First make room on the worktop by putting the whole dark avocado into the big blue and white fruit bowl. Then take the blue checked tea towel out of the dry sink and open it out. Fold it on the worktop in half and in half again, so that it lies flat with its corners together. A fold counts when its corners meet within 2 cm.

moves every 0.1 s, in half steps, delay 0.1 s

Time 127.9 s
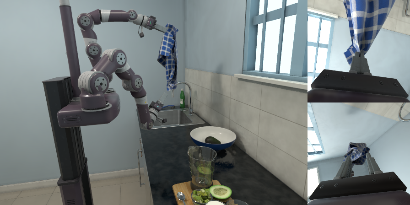C514 R512565553552441562469554578045e468535500 L520463578589538525474498597003e402449545

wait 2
R498498496
L499498494
R498498496
hold
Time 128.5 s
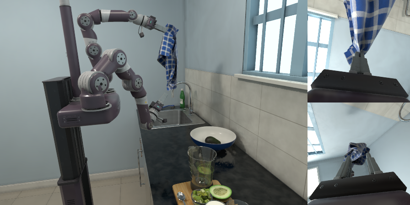C514 R512565553552441562469554578045e468535500 L520463578589538525474498597003e402449546

hold
hold
hold
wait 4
R500494502500500500503
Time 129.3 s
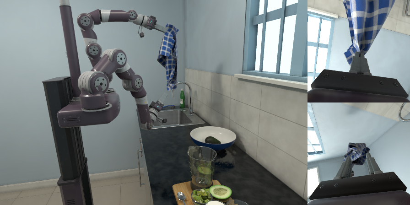C514 R512565552552441562469554578045e468535500 L520463578589538525474498597003e402449546

R503490506500500500496e494494496
R507486509e495496494
R509482511500500500494e497494494
R513476517e496490496
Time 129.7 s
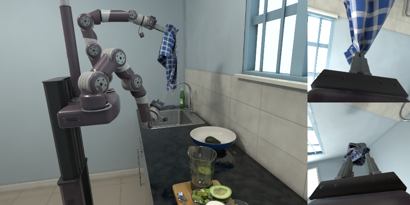C514 R514563555552441562469555578038e467534499 L520463578589538525474498597003e402449546

R516474521500500500496e496490498
R518474522e498488500
R516474521e502486504
R513474517e501484506
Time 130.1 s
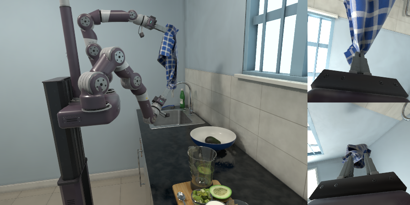C514 R518558560552441562469554578034e466532499 L520463578589538525474498597003e402450546

R509480513500500500496e502488504
R507484511e502492504
R505490506e500494502
R502494502e500496500
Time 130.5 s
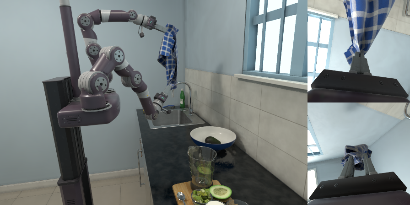C514 R520554563552441562469554578030e467530500 L520463578589538525474498597003e402449546

Re500498500
hold
R498500496500500500470
hold
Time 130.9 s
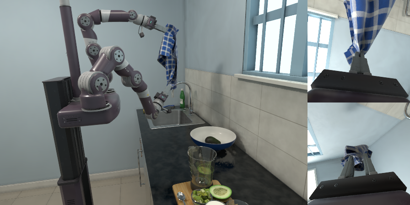C514 R520554564552441562469555578030e467529500 L520463578589538525474498597003e402449546

R498498498
hold
hold
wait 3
R500492498498500502500 L497500510502498500500
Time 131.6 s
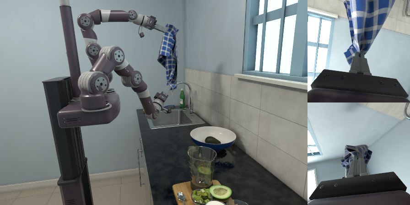C514 R520554564552441562469555578002e467529500 L520463578589538525474498597003e402449546

R502486498496500504500 L496504526502496502500
R506478499494500505500 L497510540502494502500
R508470499491500507500 L498518554504494504500
R510458501489500509500 L499528566503490506500
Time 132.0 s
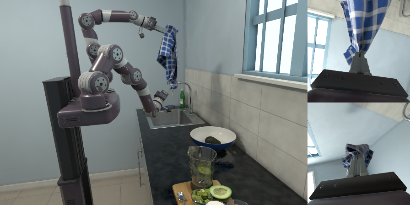C514 R521551564554445564467556576002e467525499 L520465584588539527472497596003e404449545

R508450501487502511500 L498534574503488506500
R506446500487502511500 L496538576503488508500
R504444500487500511500 L492542574505488508500
R502440500487500511500 L490546567505488506500
